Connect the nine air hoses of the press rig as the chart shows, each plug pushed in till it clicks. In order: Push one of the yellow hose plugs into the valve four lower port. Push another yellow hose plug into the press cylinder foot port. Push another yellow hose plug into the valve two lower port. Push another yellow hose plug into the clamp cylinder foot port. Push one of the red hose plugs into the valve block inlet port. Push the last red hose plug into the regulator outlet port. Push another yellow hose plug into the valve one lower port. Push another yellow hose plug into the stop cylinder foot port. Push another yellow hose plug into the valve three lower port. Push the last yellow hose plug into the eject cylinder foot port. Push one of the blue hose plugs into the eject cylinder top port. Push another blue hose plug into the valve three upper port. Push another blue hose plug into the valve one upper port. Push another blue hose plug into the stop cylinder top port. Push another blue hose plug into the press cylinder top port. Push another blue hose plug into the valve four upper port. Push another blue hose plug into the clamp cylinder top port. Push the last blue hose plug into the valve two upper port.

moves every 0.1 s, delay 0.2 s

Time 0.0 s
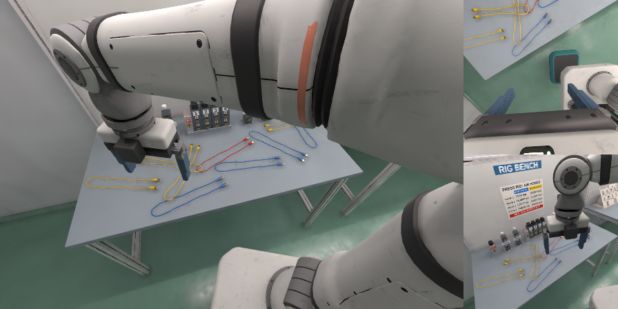C549 R461582311499600500599501483110e539513263 E509549

hold
B502500505
B508500517
B516501535
B523501554
R499500500 B529501571
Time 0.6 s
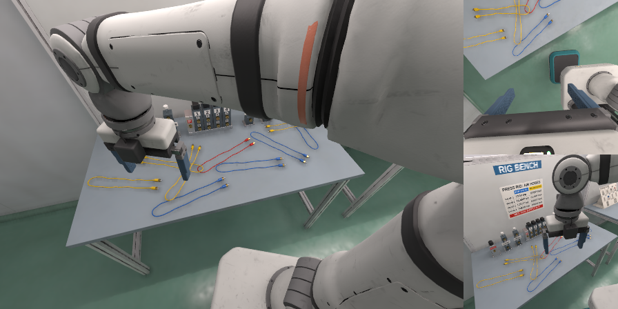C549 R461582311499600500599501483110e539513263 E509549

R499500499 B534502585
B536502595
B535502598
B532502598
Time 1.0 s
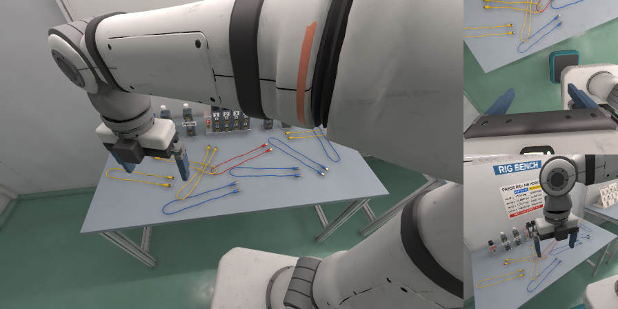C549 R461582311499600500599501483110e539513263 E509549

B528504590
B522505575
B512504554
B506505530
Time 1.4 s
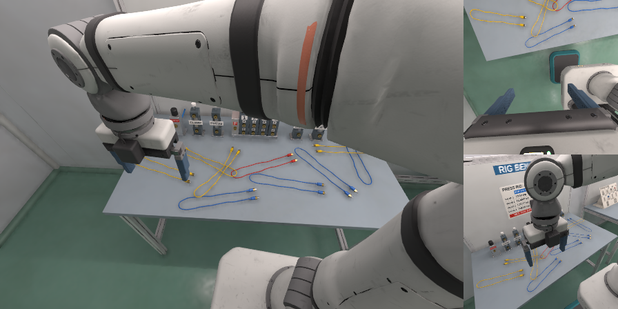C549 R461582311500600500599500483110e539513262 E509549

R500500500 B509507513
B520507506
R501500503 B531506497
B534504488
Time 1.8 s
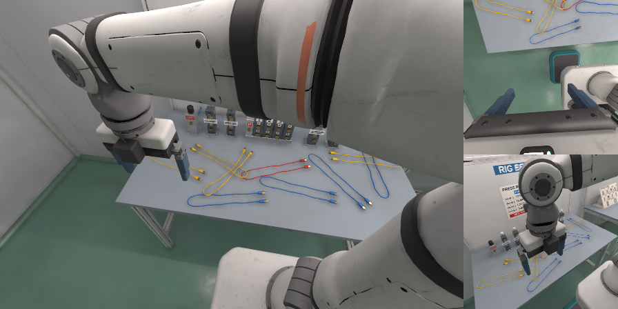C549 R461582311499600500599501483110e539513263 E509549

B530503486
B521503486
B510503486
hold
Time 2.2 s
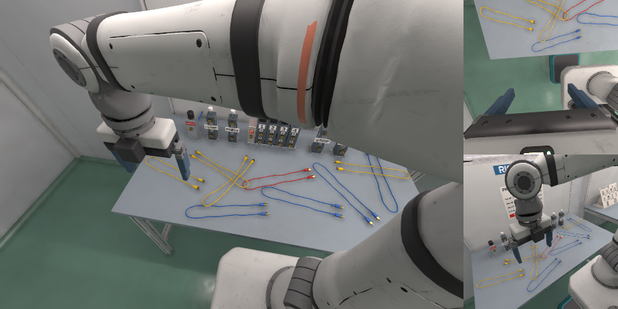C549 R461582311499600500599501483110e539513262 E509549

R500500498
hold
hold
hold
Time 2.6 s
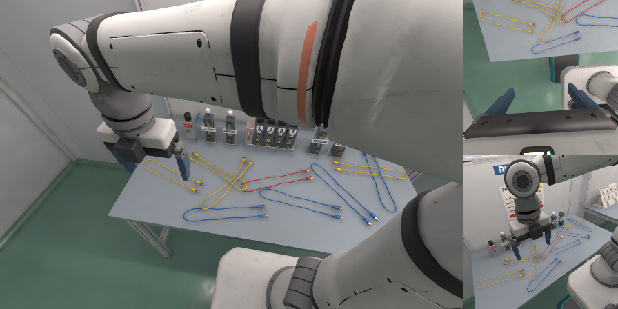C549 R461582311499600500599501483110e539513263 E509549

hold
B500500500
R500504500e500504500
R500510500e500511500
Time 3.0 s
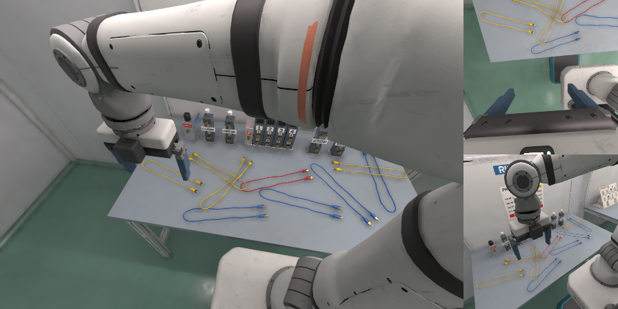C549 R461582311499600500599501483110e539513263 E509549

R500517500e500518500
R500522500e500521500
R500527500e500521500
R500524500e500521500
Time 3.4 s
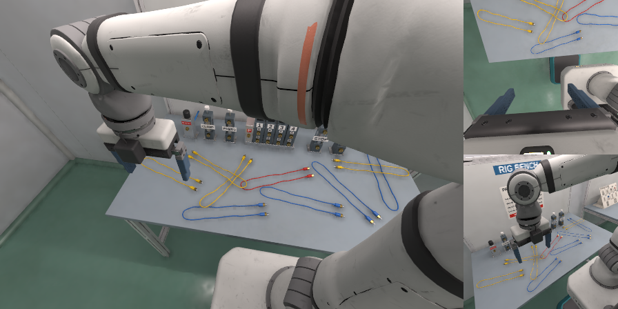C549 R461582311499600500599501483110e539513263 E509549

R500522500e500521500
R500521500e500521500
R500521500e500521500
R500520500e500521500
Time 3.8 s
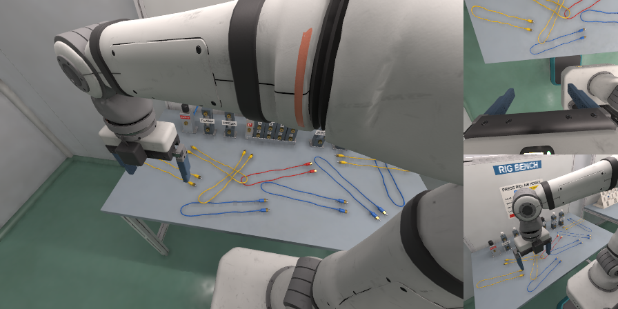C549 R461584311499600500599501483110e539513263 E509549

R501520500e500521500
R501520500e500521500
R500521500e500521500
R500521500e500521500
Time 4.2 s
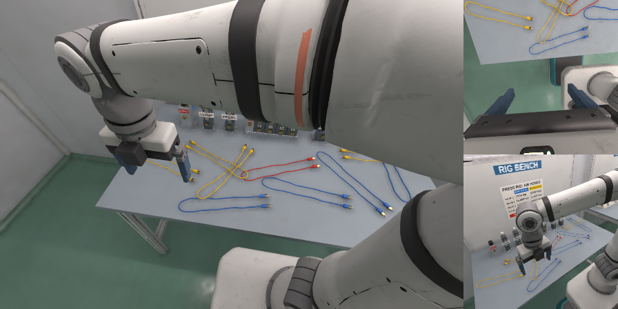C549 R461583311499600500599501483110e539513263 E509549

R500519500e500521500
R500513500e501521500
R500507500e501513500
hold
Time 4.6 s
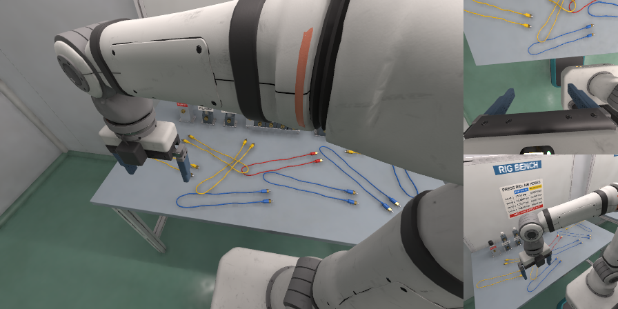C549 R461582311499600500599501483110e539513263 E509549

hold
hold
hold
hold
E491494
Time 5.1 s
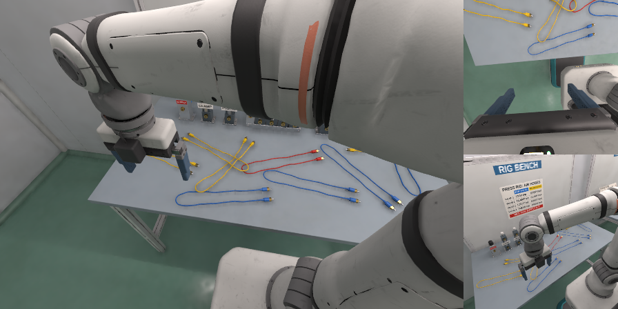C549 R461582311499600500599501483110e539513263 E509549

E469481
E447468
E439463
E453471
hold
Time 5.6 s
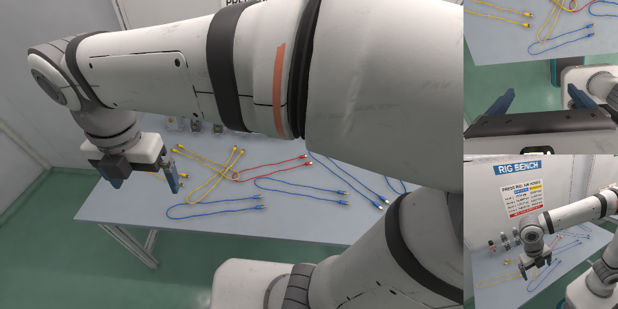C544 R451583304499600500600501497110e535515267 E501544

hold
hold
hold
hold
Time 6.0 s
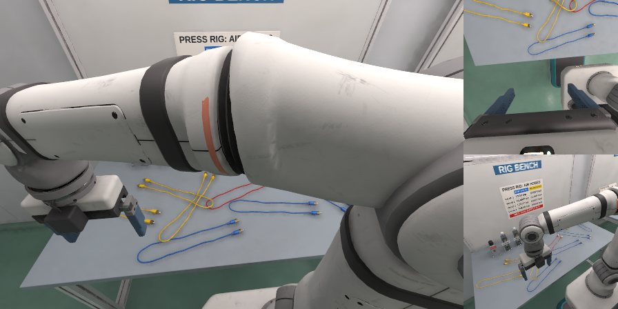C539 R442585297499600500600501509110e530516270 E494540

hold
R503503509502500500500
R507506519504501500500
R513509532506501501500
R517512541508501501500
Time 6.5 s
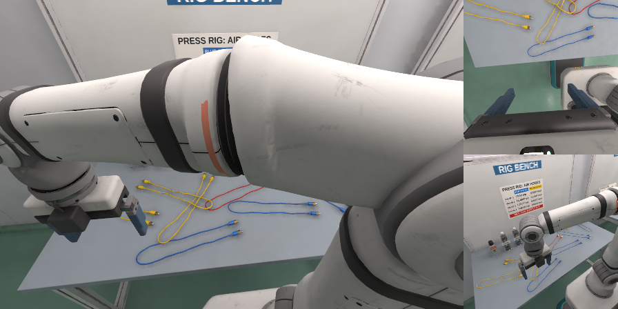C539 R444586301499600503600501509110e531516270 E494540

R518515546509501501500
R517516546510502501500
R517515545510502500500
R518513544510501500500
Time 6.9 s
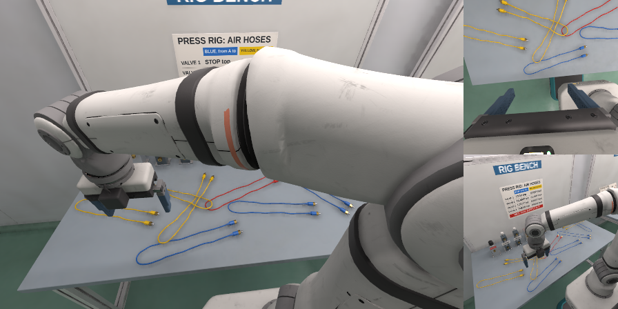C539 R451592319498599515600501507110e533516269 E494540

R518513543510501500500
R518513543510502501500
R517513544510502501500
R515513544510502500500
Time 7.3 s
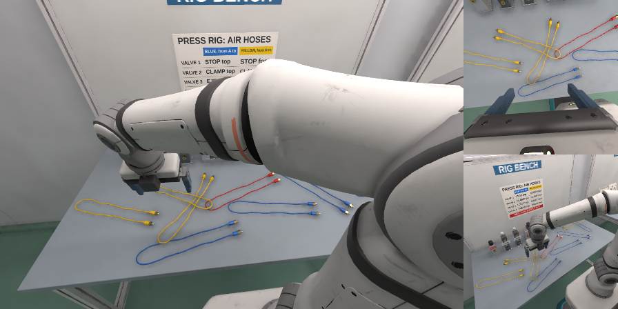C539 R459598338498596528600501505110e532516270 E494540

R514511537509501500500
R512508529507501500500
R509505521505501500500
R505503514503500500500
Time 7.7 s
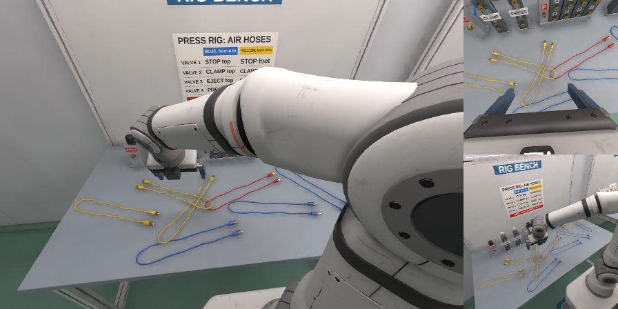C539 R465603354498592539600501503110e529516272 E494540

R502501507502500500500
hold
hold
R502506506500501500500
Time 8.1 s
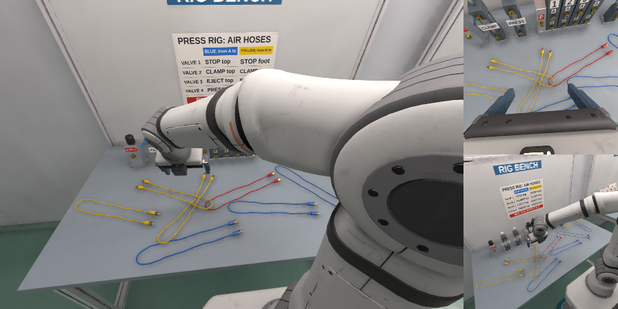C539 R466604358498591542600501503110e529516273 E494540

R504512514500502500500
R507519523500504500500
R509524529500505500500
R512528531500505500500
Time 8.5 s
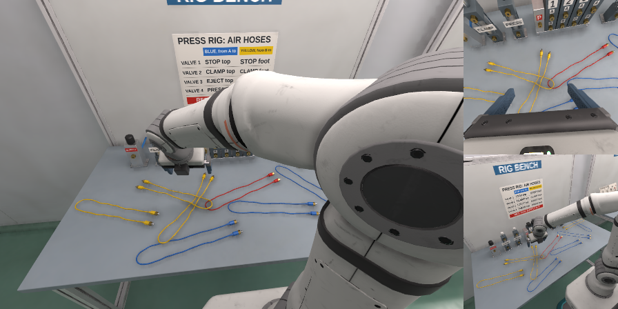C539 R468608364499591542600501499110e525516277 E494540

R513529532500505500500
R515528530501505500500
R515527529501505500500
R512522525500505500500
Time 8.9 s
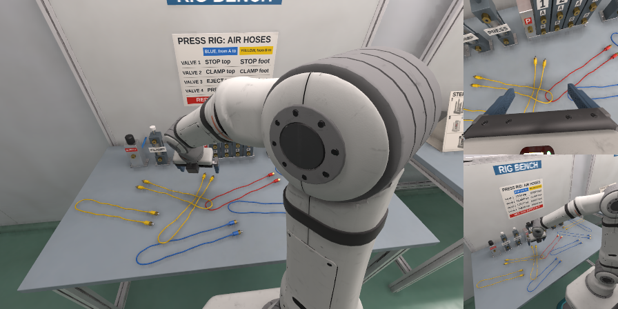C539 R474621377502591542600501492110e518519289 E494540

R509517521500504500500
R505511515
R504507509501502500500
R502503504
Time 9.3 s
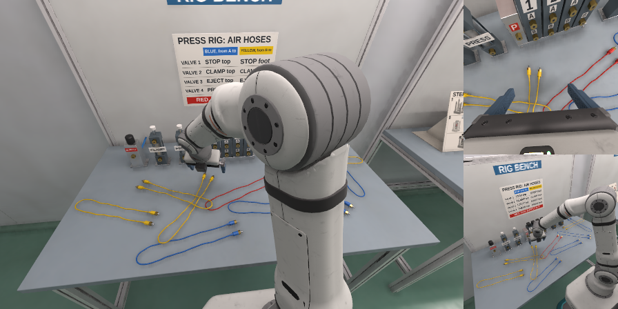C539 R478629386505591541599501486110e514522298 E494540

hold
R500499500
hold
hold
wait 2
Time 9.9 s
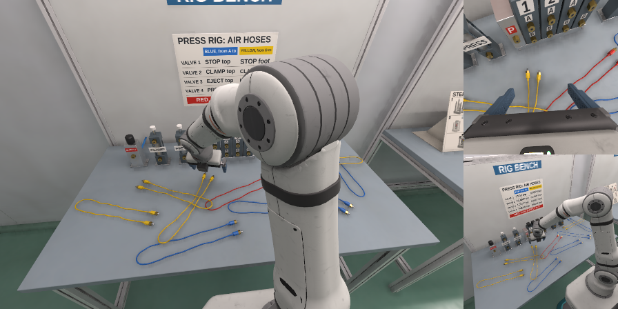C539 R478630387505591542599501485110e514522299 E494540

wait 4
R500505502500501500460
R499511504500503500460
R499518507500505500460
R498521509500507500460
R498523510500508500460
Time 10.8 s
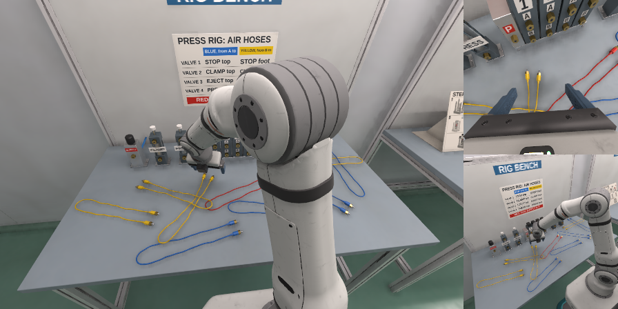C539 R478634389507591542598501481091e512524302 E494540

R498523510500508500460
R499520508500506500460
R499516507500505500464
R500511505500504500500
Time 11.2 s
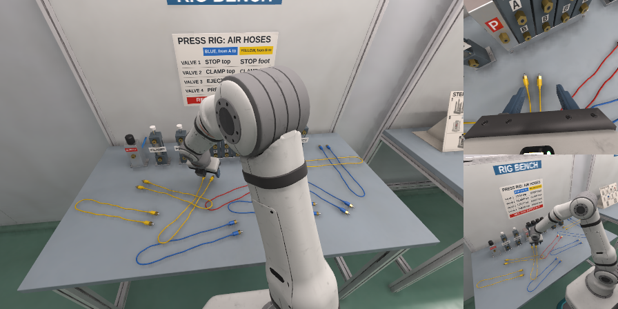C539 R477644393512591540595501470055e506529311 E494540

R500508504
R500504502
R500501501
hold
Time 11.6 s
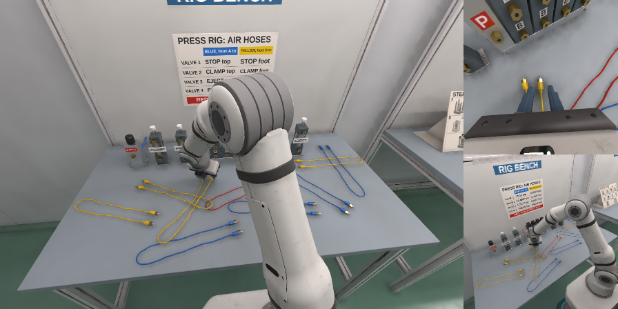C539 R477647395513591540594501467028e504531314 E494540

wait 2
R500502501
R500505502
R501508503
R501510504
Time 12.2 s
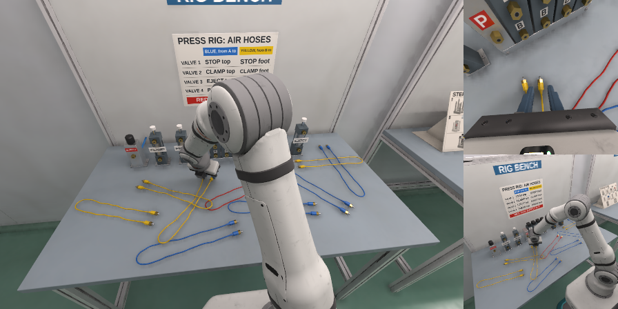C539 R477648396513591540594501467028e504531315 E494540

R501511504
R502511504
R502508503
R501506503
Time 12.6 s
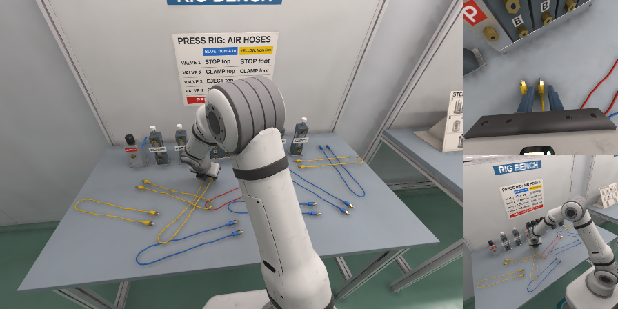C539 R478653397513591540594501467028e503534318 E494540

R501505502
R500504501
R500502500
hold
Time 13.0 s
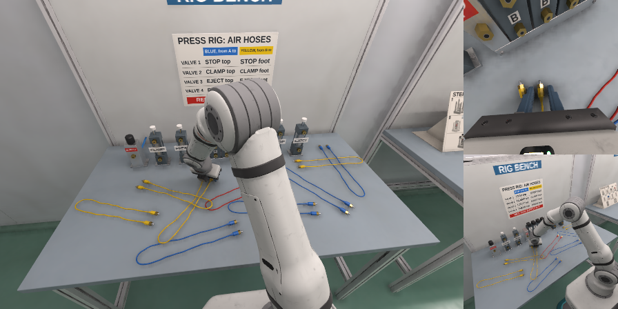C539 R478656398513591540594501467028e502535320 E494540

R500500500500500500472
hold
hold
hold
hold
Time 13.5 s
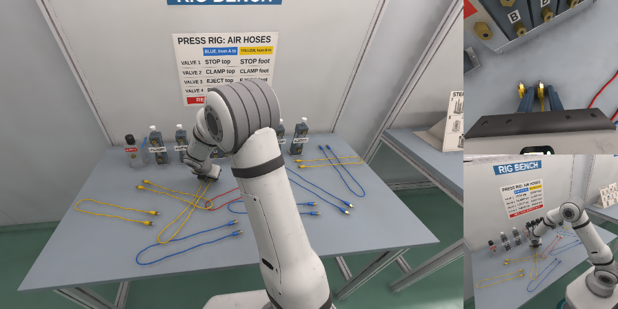C539 R478656398513591540594501467021e502535320 E494540

hold
hold
hold
R501493501500499500500
R502484502500497500500
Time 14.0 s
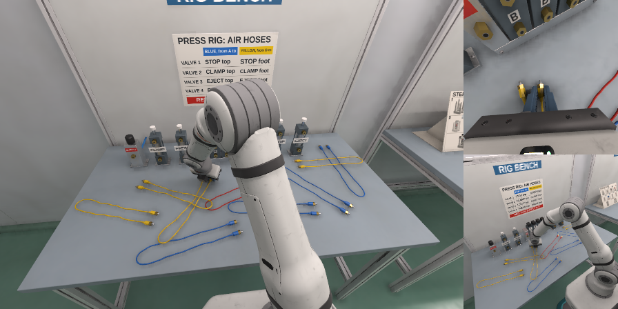C539 R478656398513591540594501467013e502535320 E494540

R508475504500494500500
R515471507500492500500
R523475510500491500500
R529482511500490500500
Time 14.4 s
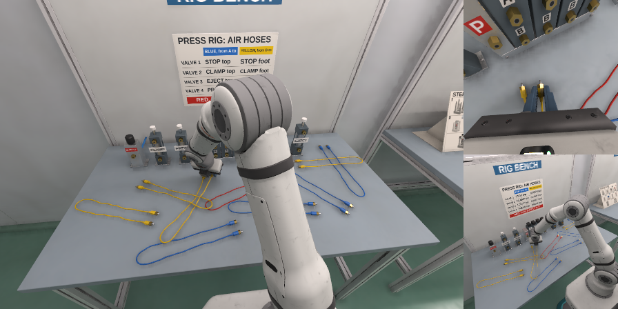C539 R481646400510591541597501474013e507531315 E494540

R533488512500491500500
R535491513500492500500
R536494513500491500500
R537498511500491499500
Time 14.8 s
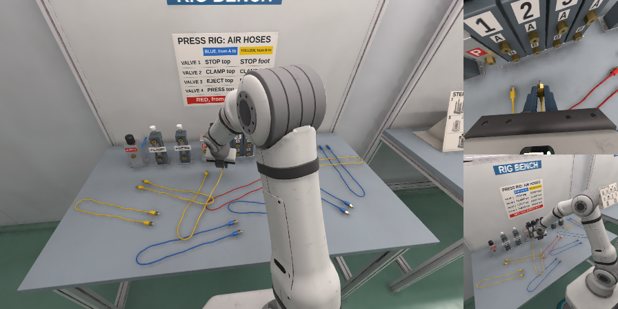C539 R495640405504591542599501488013e516528314 E494540

R537501510501491499500
R536504511501491500500
R535508512500491500500
R532510514500492499500
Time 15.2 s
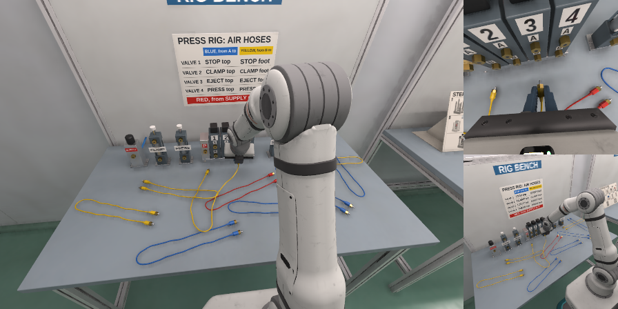C539 R511640410498591542600501501013e524527315 E494540

R523510516500495499500
R512507518500497500500
R504505514
R501503510
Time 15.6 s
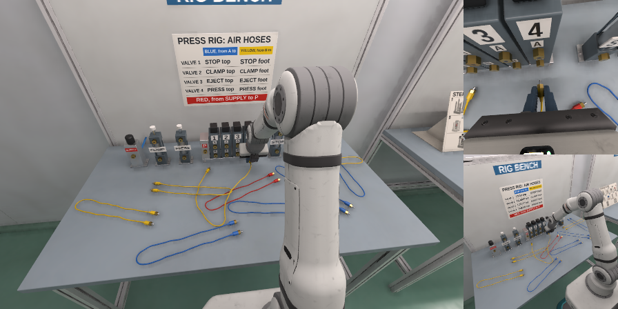C539 R521645417495591542600501510013e528531322 E494540

R500501505
hold
hold
hold
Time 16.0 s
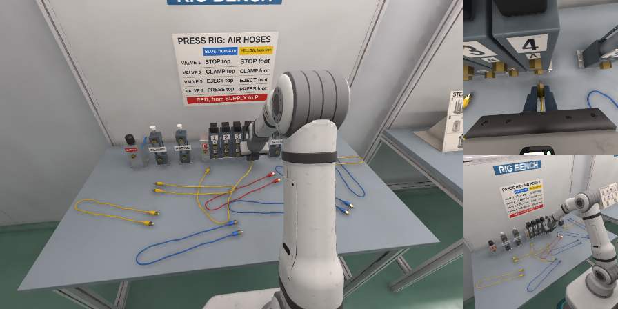C539 R521645420495591542599501510013e528532324 E494540

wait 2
R499499502503500500500
R499499504505500500500
R498499505506500501500
R498499505506500501500
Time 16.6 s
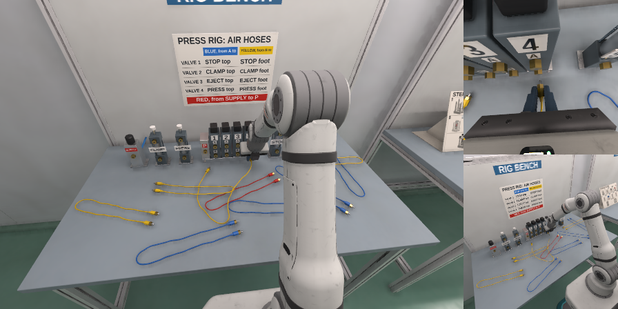C539 R521645421495589544599501510013e528532324 E494540

R499499503504500500500
hold
hold
hold
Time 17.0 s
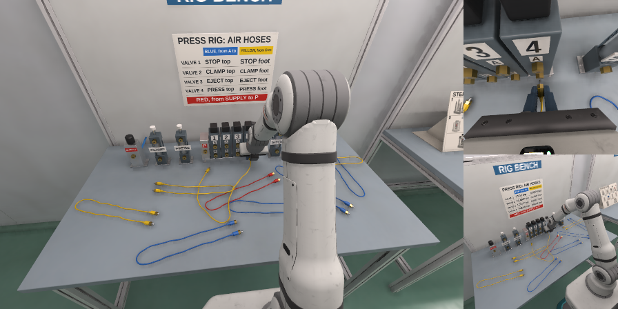C539 R520645422494586550599501510013e528532324 E494540

hold
R500500501
hold
R499500501
R499499502
R500499503
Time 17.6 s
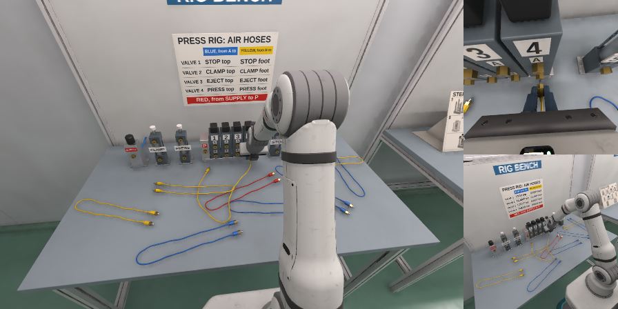C539 R520645423494586550599501510013e528532324 E494540

R500500502
hold
hold
hold
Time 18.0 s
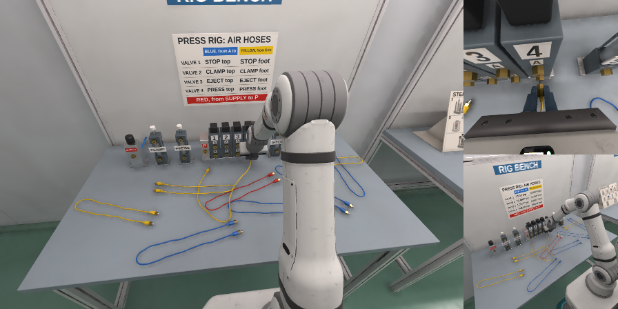C539 R520645423494586550599501510013e528532324 E494540

hold
hold
hold
R500500501
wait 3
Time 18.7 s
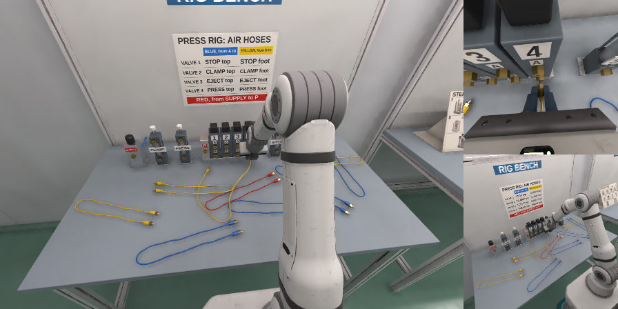C539 R520645423494586550599501510013e528532325 E494540

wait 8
R500501501
R500501502
R500501503
hold
R499501502
hold
